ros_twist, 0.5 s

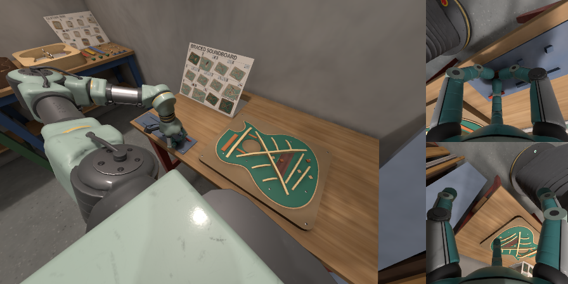R 332 -299 219, 0 0 -100, -35 94 0, 142, tips 0 -82 147, 71 41 147, -71 41 147. L 256 482 15, 0 0 -100, -14 99 0, 10, tips 0 12 133, 12 -7 133, -11 -7 134. Base. Head 45 50. Camera 78 55 529, 45 46 -77, 71 -71 0

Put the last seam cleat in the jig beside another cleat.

right_twist: {linear: {x: 0.000, y: 0.000, z: 0.000}, angular: {x: 0.00, y: 0.00, z: 0.00}}
right_gripper: {position: 0.142}
right_thumb: {thumb_x: 0.000, thumb_y: 0.000, thumb_z: 0.000}
right_index: {index_x: 0.000, index_y: 0.000, index_z: 0.000}
right_middle: {middle_x: 0.000, middle_y: 0.000, middle_z: 0.000}
left_twist: {linear: {x: 0.001, y: -0.001, z: 0.004}, angular: {x: 0.00, y: 0.00, z: 0.00}}
left_gripper: {position: 0.000}
left_thumb: {thumb_x: 0.000, thumb_y: 0.001, thumb_z: -0.003}
left_index: {index_x: -0.002, index_y: -0.001, index_z: -0.005}
left_middle: {middle_x: 0.001, middle_y: 0.001, middle_z: -0.004}
cmd_vel: {linear: {x: 0.000, y: 0.000}, angular: {z: 0.000}}
head: {pan: 0.00, tilt: 0.00}
